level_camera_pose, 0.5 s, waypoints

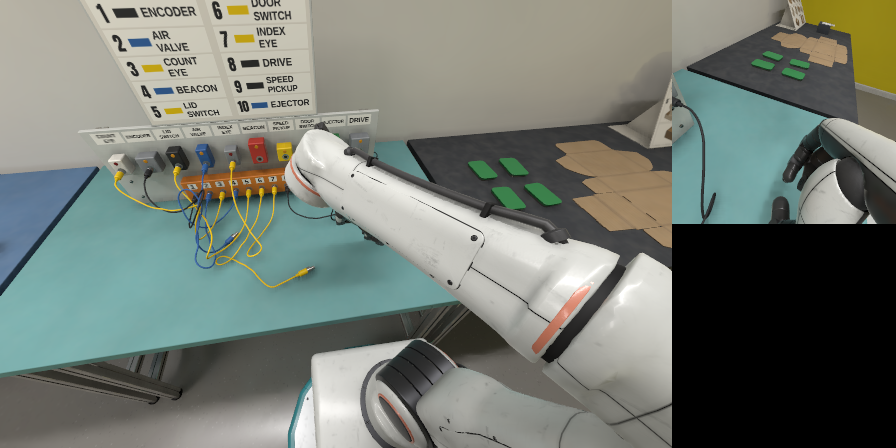R 56 450 403, -21 92 34, 97 17 16, 10, tips 25 44 155, 25 89 156, 9 62 105, -14 57 94, -31 55 85. Base. Head -8 49. Camera 1410, 0 75 66, 100 0 0
R514613351479592534597517516010t500500500i500500500m500500500r500500500l500500500 B500500500 E500500

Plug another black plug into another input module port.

R519626364473591533596521520010t500500499i500499500 E501500
